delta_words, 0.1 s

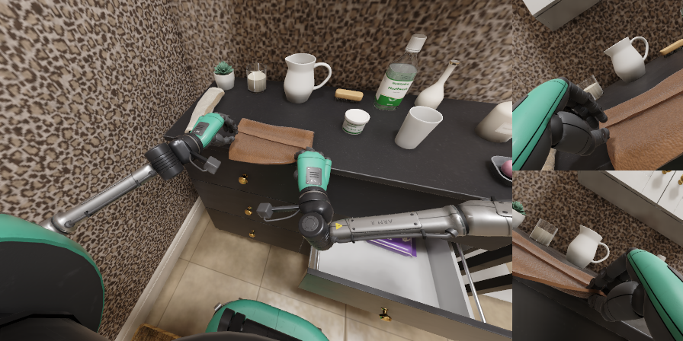R 101 400 363, 2 63 78, 14 -77 62, 0, tips 14 42 124, 24 54 127, 3 52 126, -12 45 121, -28 49 110. L -88 368 445, 38 75 54, -28 65 -71, 6, tips 15 -36 124, 21 -58 126, 4 -58 125, -12 -58 121, -28 -60 109. Base. Head 18 42. Camera 1266, -4 77 64, 100 5 0

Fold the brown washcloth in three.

R down 2 tipaway 0t504530485i496480491m502490495r501499500l500500500 L left 6 down 6 near 21 tipaway 3 tipright 1 open 10t500504500i499496500m500497500r500495500l500496500 B500500500
